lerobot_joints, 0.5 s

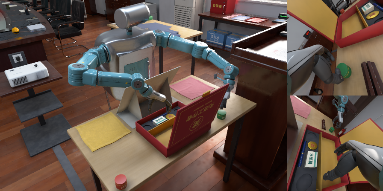R joints 110 48 -107 108 89 -42 7, 516 -136 159, 0 0 -100, 59 81 0, 80, tips 15 -1 125, 21 94 125, 4 95 125. L joints 86 34 -84 47 114 -58 -57, 654 246 78, -1 -1 -100, -51 86 0, 19, tips 17 -23 106, 17 -70 108, 6 -44 74. Torso joints 258. Base. Camera 1229 -755 854, -68 50 -53, 61 79 -5
{"right_j1.pos": 109.8, "right_j2.pos": 48.2, "right_j3.pos": -107.2, "right_j4.pos": 108.3, "right_j5.pos": 89.2, "right_j6.pos": -42.0, "right_j7.pos": 6.8, "right_grip.pos": 84, "right_thumb_x.pos": 15.3, "right_thumb_y.pos": -0.8, "right_thumb_z.pos": 124.7, "right_index_x.pos": 20.8, "right_index_y.pos": 94.3, "right_index_z.pos": 125.5, "right_middle_x.pos": 3.8, "right_middle_y.pos": 94.7, "right_middle_z.pos": 125.4, "left_j1.pos": 86.5, "left_j2.pos": 33.5, "left_j3.pos": -84.3, "left_j4.pos": 47.3, "left_j5.pos": 114.3, "left_j6.pos": -57.9, "left_j7.pos": -57.1, "left_grip.pos": 20, "left_thumb_x.pos": 17.2, "left_thumb_y.pos": -22.9, "left_thumb_z.pos": 106.0, "left_index_x.pos": 17.1, "left_index_y.pos": -70.1, "left_index_z.pos": 108.1, "left_middle_x.pos": 6.1, "left_middle_y.pos": -43.6, "left_middle_z.pos": 74.2, "t1.pos": 258.4, "forward.pos": 0.0, "left.pos": 0.0, "turn_left.pos": 0.0}

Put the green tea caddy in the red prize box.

{"right_j1.pos": 119.0, "right_j2.pos": 56.0, "right_j3.pos": -108.6, "right_j4.pos": 123.7, "right_j5.pos": 74.8, "right_j6.pos": -51.4, "right_j7.pos": 39.4, "right_grip.pos": 84, "right_thumb_x.pos": 15.3, "right_thumb_y.pos": -1.6, "right_thumb_z.pos": 124.7, "right_index_x.pos": 20.8, "right_index_y.pos": 94.3, "right_index_z.pos": 125.4, "right_middle_x.pos": 3.9, "right_middle_y.pos": 95.3, "right_middle_z.pos": 125.4, "left_j1.pos": 85.6, "left_j2.pos": 32.3, "left_j3.pos": -84.1, "left_j4.pos": 44.7, "left_j5.pos": 114.5, "left_j6.pos": -57.8, "left_j7.pos": -59.3, "left_grip.pos": 20, "left_thumb_x.pos": 16.9, "left_thumb_y.pos": -22.8, "left_thumb_z.pos": 106.5, "left_index_x.pos": 17.6, "left_index_y.pos": -70.2, "left_index_z.pos": 108.1, "left_middle_x.pos": 6.1, "left_middle_y.pos": -43.6, "left_middle_z.pos": 74.3, "t1.pos": 258.9, "forward.pos": -0.1, "left.pos": -0.2, "turn_left.pos": 0.0}
